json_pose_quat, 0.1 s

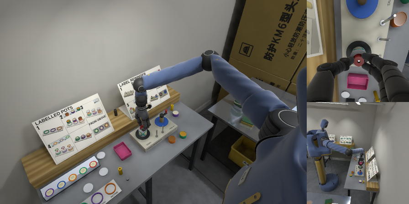R 774 -407 142, 1 -1 -100, -93 36 -2, 20, tips 0 -22 177, 15 20 178, -15 22 178. Base. Camera 279 354 1155, 35 -67 -66, -88 -47 0
{"arm": {"position": [0.774, -0.407, 0.142], "rotation": [0.004, -0.564, 0.826, -0.007], "gripper": 0.020, "thumb": [0.000, -0.022, 0.177], "index": [0.015, 0.020, 0.178], "middle": [-0.015, 0.022, 0.178]}, "base": [0.000, 0.000, 0.000]}

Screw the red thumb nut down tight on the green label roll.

{"arm": {"position": [0.774, -0.409, 0.142], "rotation": [0.004, -0.380, 0.925, -0.009], "gripper": 0.005, "thumb": [0.000, -0.012, 0.174], "index": [0.015, 0.013, 0.176], "middle": [-0.015, 0.013, 0.175]}}
